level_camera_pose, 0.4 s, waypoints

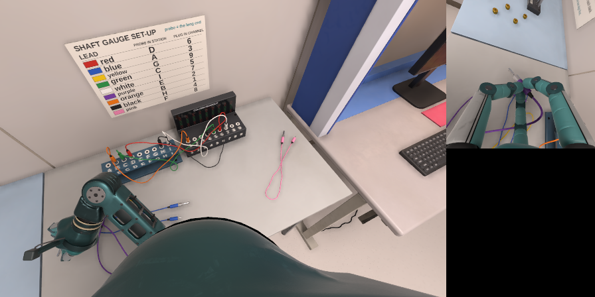R -427 610 112, -71 70 -4, -13 -8 99, 3, tips 0 -3 146, 11 7 151, -12 7 151. Base. Camera 1646, 0 83 56, 100 0 0
R393652278429570496487492599003t500500500i500500500m500500500 B500500500

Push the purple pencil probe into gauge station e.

R402655303417553517486451586000t500501500i485492491m515492491
